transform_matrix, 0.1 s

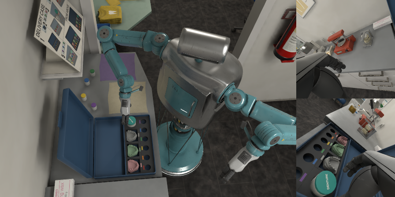R 354 -178 98, 0 0 -100, 77 64 0, 64, tips 15 7 125, 22 86 126, 4 85 126. L 329 415 419, 0 0 -100, -100 0 0, 96, tips 15 12 123, 21 -106 124, 4 -106 125. Base. Camera 827 399 1454, -40 -36 -84, -71 70 4
right matrix: -0.636 0.772 0.002 0.354 0.772 0.636 -0.002 -0.178 -0.003 0.000 -1.000 0.098; gripper: 0.064; thumb: 0.015 0.007 0.125; index: 0.022 0.086 0.126; middle: 0.004 0.085 0.126
left matrix: 0.000 -1.000 0.000 0.329 -1.000 0.000 0.000 0.415 0.000 0.000 -1.000 0.419; gripper: 0.096; thumb: 0.015 0.012 0.123; index: 0.021 -0.106 0.124; middle: 0.004 -0.106 0.125
base: 0.000 0.000 0.000

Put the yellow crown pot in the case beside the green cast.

right matrix: -0.607 0.795 0.002 0.359 0.795 0.607 -0.003 -0.185 -0.003 0.000 -1.000 0.099; index: 0.021 0.086 0.126; middle: 0.004 0.086 0.126
